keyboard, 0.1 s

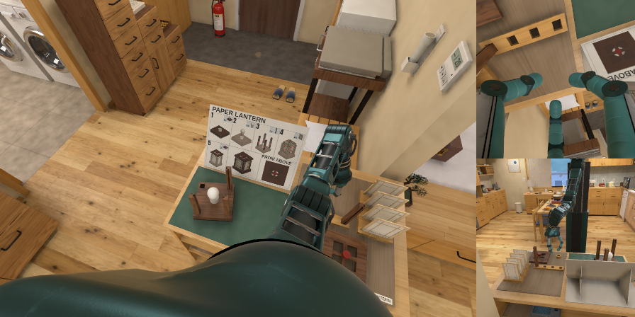R 309 744 399, 0 98 20, -40 -18 90, 42, tips 0 -29 153, 25 15 152, -25 15 153. Base. Camera 946, 0 83 56, 100 0 0

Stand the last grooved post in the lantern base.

> d21 r6 s14 k2 q11 l2
